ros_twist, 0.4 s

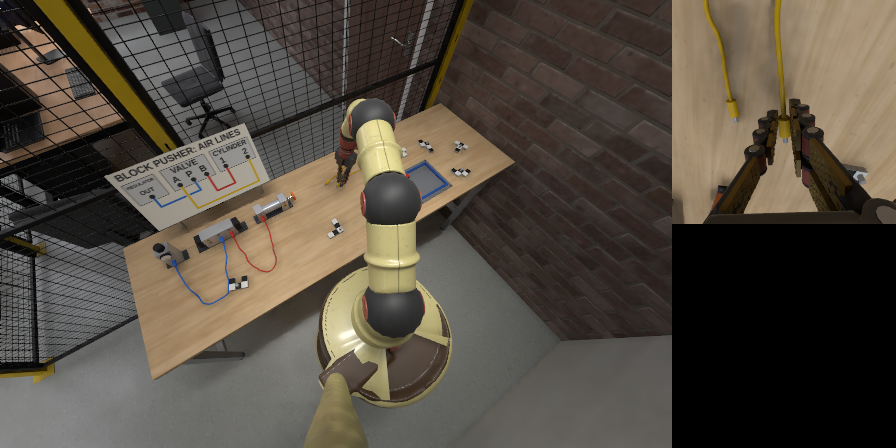R 636 -306 75, -4 16 -99, -97 -25 0, 13. Base. Camera 35 149 1035, 38 -27 -88, -57 -82 0

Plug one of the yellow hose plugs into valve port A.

twist: {linear: {x: 0.008, y: -0.005, z: 0.027}, angular: {x: 0.00, y: 0.00, z: 0.00}}
gripper: {position: 0.007}
cmd_vel: {linear: {x: 0.000, y: 0.000}, angular: {z: 0.000}}
